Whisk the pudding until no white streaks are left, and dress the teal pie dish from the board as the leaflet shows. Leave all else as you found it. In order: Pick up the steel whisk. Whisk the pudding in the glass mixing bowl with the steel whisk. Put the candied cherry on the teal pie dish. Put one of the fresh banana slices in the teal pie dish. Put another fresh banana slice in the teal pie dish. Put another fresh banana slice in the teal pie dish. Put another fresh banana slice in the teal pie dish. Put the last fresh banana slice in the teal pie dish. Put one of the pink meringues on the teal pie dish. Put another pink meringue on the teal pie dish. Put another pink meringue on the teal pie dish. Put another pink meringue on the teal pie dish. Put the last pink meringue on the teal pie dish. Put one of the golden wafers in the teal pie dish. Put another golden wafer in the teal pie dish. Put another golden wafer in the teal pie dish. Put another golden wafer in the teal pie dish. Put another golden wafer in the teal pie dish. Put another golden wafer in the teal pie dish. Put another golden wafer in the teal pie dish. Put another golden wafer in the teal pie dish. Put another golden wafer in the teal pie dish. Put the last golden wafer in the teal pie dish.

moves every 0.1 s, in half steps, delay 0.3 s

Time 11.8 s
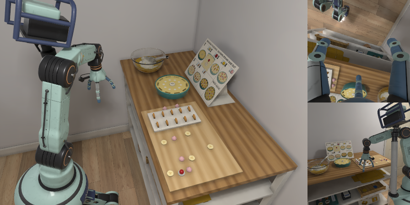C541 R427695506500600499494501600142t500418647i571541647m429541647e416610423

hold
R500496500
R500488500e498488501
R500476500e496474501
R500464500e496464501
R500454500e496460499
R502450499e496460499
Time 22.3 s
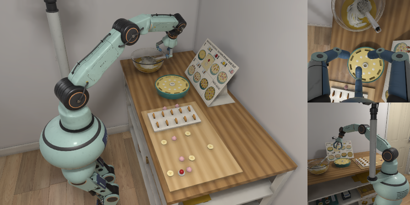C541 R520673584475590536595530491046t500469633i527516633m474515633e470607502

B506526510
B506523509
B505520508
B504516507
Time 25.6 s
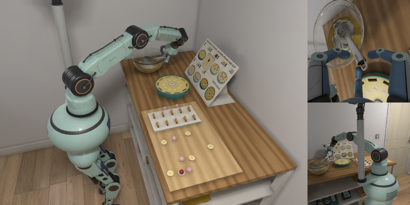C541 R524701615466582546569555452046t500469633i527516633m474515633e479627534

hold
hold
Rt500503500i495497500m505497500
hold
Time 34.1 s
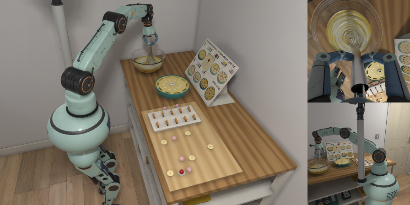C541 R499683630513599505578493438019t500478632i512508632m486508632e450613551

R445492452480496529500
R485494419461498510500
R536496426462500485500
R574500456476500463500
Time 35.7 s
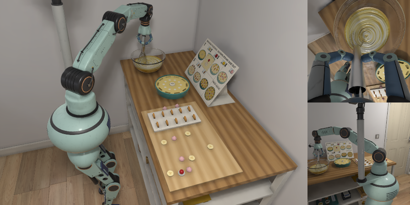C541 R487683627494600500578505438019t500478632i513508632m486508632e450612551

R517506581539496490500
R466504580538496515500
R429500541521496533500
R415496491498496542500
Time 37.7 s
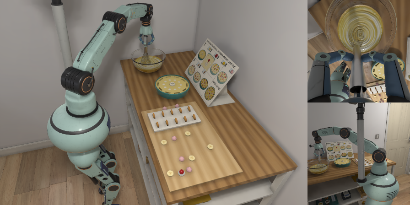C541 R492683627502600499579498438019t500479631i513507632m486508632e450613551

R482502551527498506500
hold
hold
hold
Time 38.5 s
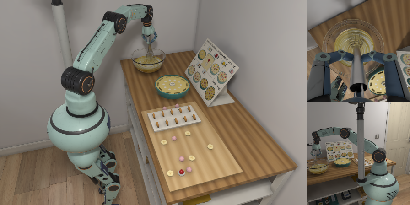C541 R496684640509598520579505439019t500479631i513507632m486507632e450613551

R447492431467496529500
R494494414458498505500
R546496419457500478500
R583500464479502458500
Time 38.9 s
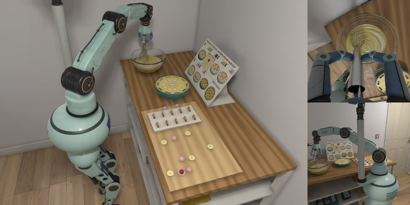C541 R485682636492599514578515440019t500479631i513507632m486507632e450612550

R592504520509500453500
R559504568532498469500
R512504593546496492500
R455502577538494520500
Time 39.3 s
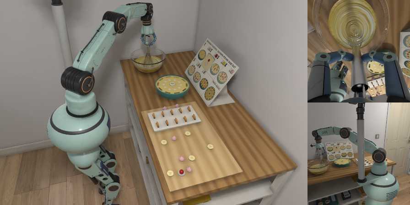C541 R497682625510599496578489438019t500479631i513507632m486507632e450613551

R416498539521494542500
R416494480492496542500
R440492428468496531500
R493492410456498505500
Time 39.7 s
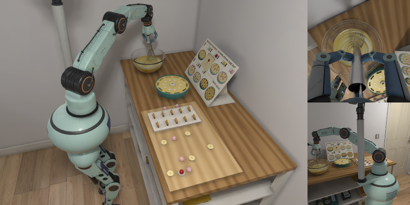C541 R494683641506598521579508439019t500479631i513507632m486507632e450613551

R548496418458500479500
R583500464481500460500
R591502518509500453500m516488485
R559504568532498469500
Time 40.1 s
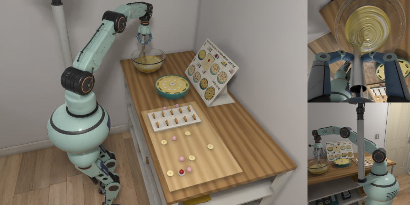C541 R487681626494600498579503438019t500479631i513507632m486507632e450612550

R512506595546496492500
R457502578538496520500
R416498539521496542500
R414494480493496544500
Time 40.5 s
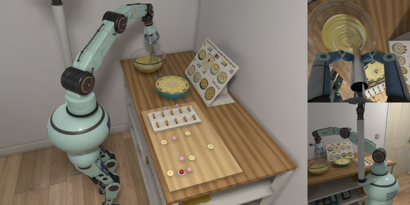C541 R501682633517598510578492438019t500479631i513507632m486507632e450613551

R438492429468496531500
R494492412458496505500
R546496419457498478500
R583502464479500460500
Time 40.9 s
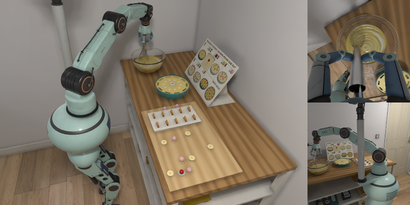C541 R485682636492599514578515439019t500479631i513507632m486507632e450613551

R591504518507500454500i485491488
R558504566532498469500
R511504591546496492500
R451500563532496523500
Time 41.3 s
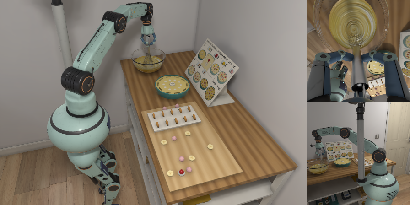C541 R497681625510599496578489439019t500479631i513507632m486507632e450613551

R410498515509496543500
R431494461482498535500
R479494425464500513500
R536498439470500484500
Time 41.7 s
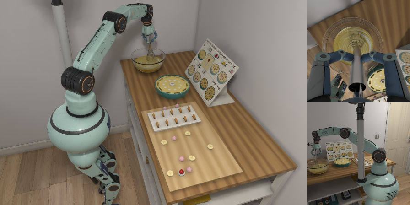C541 R494682639506598518579507439019t500479631i513507632m486507632e450613551

R570500476487500466500
R558504530514500471500
R522504571534498487500
R474500571535498512500
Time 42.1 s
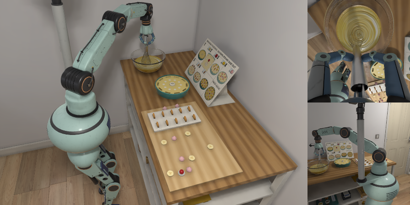C541 R493682627504600500579496438019t500479631i513508632m486507632e450612550

R436496545524498530500
R429492486497496537500
R443492436470496532500
R492494414458498507500t500514491i485491488m517489486
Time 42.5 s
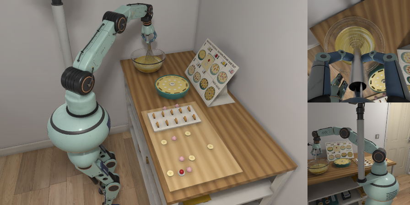C541 R493682639505598519579508439019t500479631i513508632m486507632e450613551

R547496421457500478500
R584500466479500458500
R591504518507500454500
R558504566532498469500i485490486
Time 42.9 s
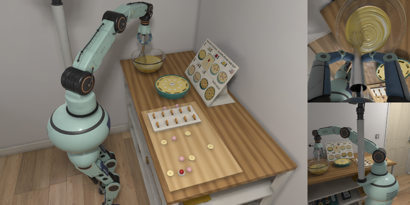C541 R487681626494600499579504438019t500479631i513508632m486507632e450612550

R512504593548496492500
R457502576539494519500
R416498539521494542500
R414492480492496542500
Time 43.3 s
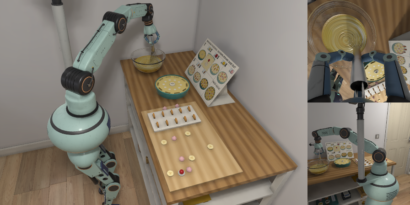C541 R501682633517598509578492438019t500479631i513508632m486507632e450613551

R439492431468496533500
R493492410456498505500
R548496418457500478500
R581500464479500460500
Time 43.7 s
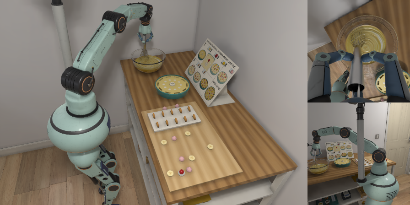C541 R485681636492599514578515439019t500479631i513508632m486507632e450612550

R591504518507500454500
R561506567532498469500m517490486
R510504593546496492500
R455500577539496519500
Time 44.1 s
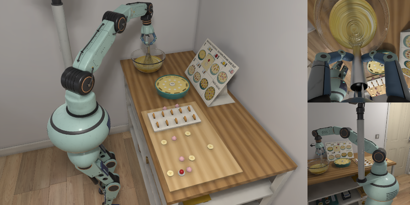C541 R497681625510599495578489439019t500479631i513508632m486507632e450612550

R416498539521494542500
R416494480493496544500
R441492430468496533500
R494492412456498505500
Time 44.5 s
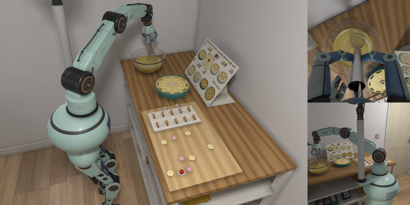C541 R494682641507598521579508439019t500479631i514507632m486507632e450613551

R546496419457500478500
R581502464481500460500
R591502518507498454500
R558504566532498469500
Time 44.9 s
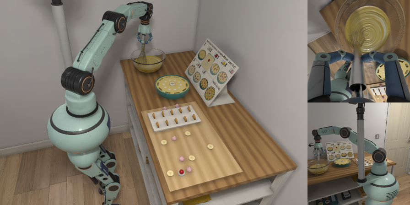C541 R487681626494600499579504438019t500479631i514508632m486507632e450612550

R509504591546496494500
R451500563532496523500
R412498515509496543500
R431496461481498533500
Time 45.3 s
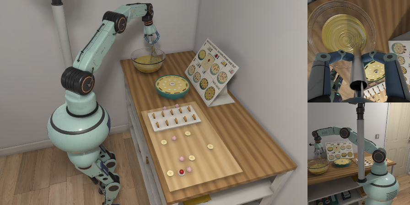C541 R501682633517598510578492438019t500479631i514507632m487508632e450613551

R477494425464498513500
R534496439471500486500
R570500476487502466500
R558504530514500471500
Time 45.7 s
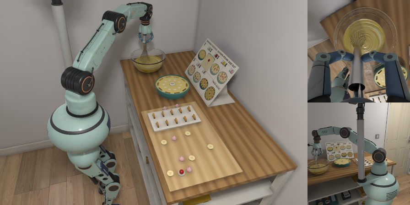C541 R487681633496600508579508439019t500479631i514508631m486507632e450612550

R529504566533498484500
R510502551525500494500
hold
hold
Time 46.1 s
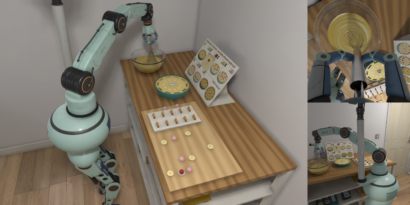C541 R498682632513599508579495438019t500479631i514507632m487508632e450612550

R503498501
hold
hold
R483500520511498507500
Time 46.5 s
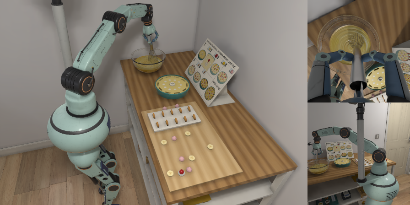C541 R499682637514598516578499438019t500479631i514508632m487508632e450612550

R462500533518496517500
R435498506504496532500
R420496466483496541500
R453494429466496525500
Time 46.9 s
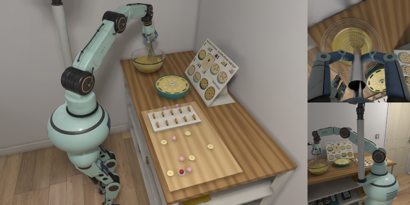C541 R496682640510597520579505439019t500479631i514507632m487508632e450612550

R503494407454498502500
R555496428463500474500
R589500470482500455500
R585504530512500457500
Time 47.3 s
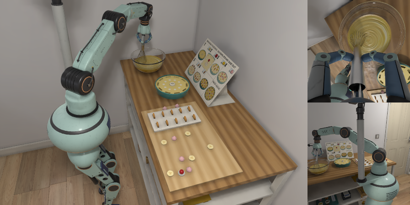C541 R485681630491599505578510439019t500479631i514508631m486508632e450612550

R555506575537498472500
R496504587544496501500
R443500574537494526500
R415496524515496541500
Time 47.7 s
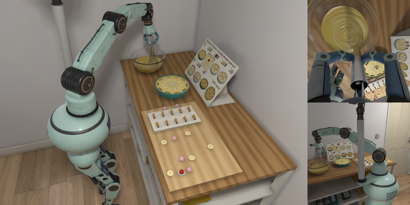C541 R501682630517598503578488438019t500479631i514508632m487508632e450613551

R413494468486496544500
R452492425464496526500
R503494407454498502500i484491488m518490485
R556498430465500473500
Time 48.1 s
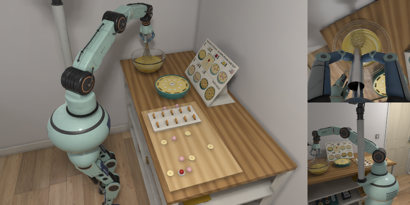C541 R488682639497598519578515439019t500479631i513508631m487508632e450612550

R590502472484500455500
R584504528512498457500
R553504576535498472500
R496504589544496501500
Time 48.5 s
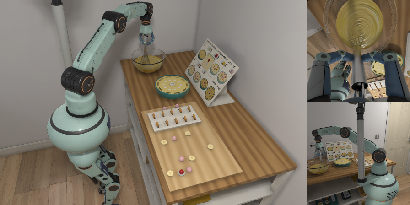C541 R493681624504600495578494438019t500479631i514508632m487508632e450612550

R445502573537494526500
R417496522515496541500
R413494468488496543500
R452492425464496526500
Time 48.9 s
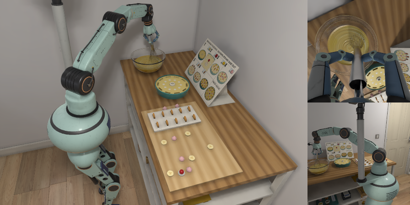C541 R498682639512598518579501438019t500479631i514508632m487508632e450613551

R503494407453498502500
R556498430463500474500
R589502470482500455500
R582504529512500459500t500513492i484491486m517488484
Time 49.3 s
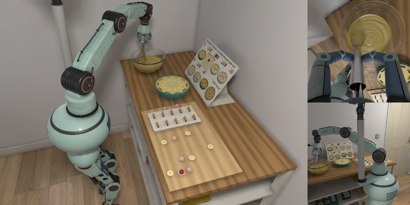C541 R485681630491599505578510439019t500479631i513508632m487509632e450612550

R552504574537498472500
R486504578539496505500
R429502555530494535500
R420498499502496539500
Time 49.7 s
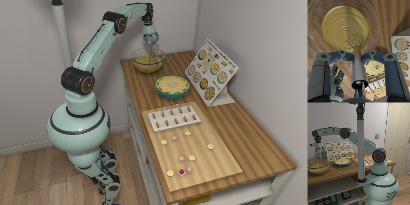C541 R501681629517599503577489438019t500479631i514508632m487509632e450613551

R445494444473498529500
R499494429465500502500
R551498447473500475500
R566502498498500467500
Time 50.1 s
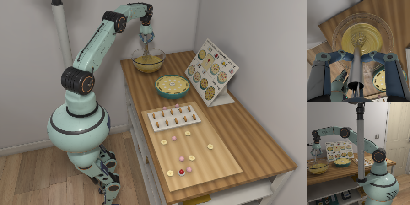C541 R488682635497599512579510439019t500479631i513508631m487508632e450612550

R553504551523500474500
R512502574536498493500
R467500569536496516500
R430496524514496533500
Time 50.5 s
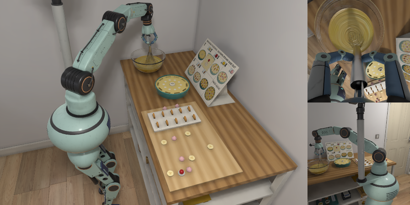C541 R497682630511599504578494438019t500479631i513508632m487508632e450612550

R420492472490498541500
R453492431466498525500i485492488m517488485
R503494407453498502500
R554498431465500473500
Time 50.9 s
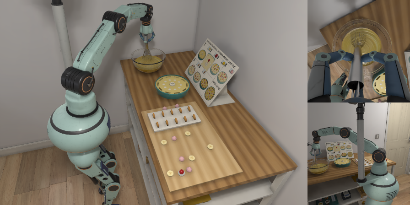C541 R488682639497598519579514440019t500479631i513508631m487508632e450612550

R588502473484500455500
R582504529512498457500
R555506575537498472500
R498502589544496499500
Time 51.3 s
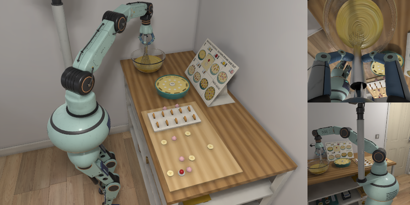C541 R493681624503600495578494438019t500479631i513508631m487508632e450612550

R445500573537494526500
R417496523515496541500
R415494468488496543500
R452492425464496526500
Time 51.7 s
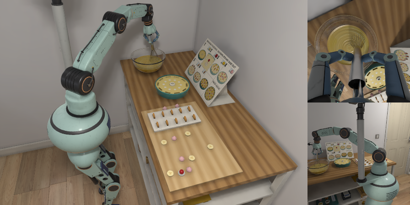C541 R498682639513598518579501438019t500479632i513508631m487508632e450613551

R503494407453498502500
R556498430463500474500
R589502470484500455500
R582504529514500458500
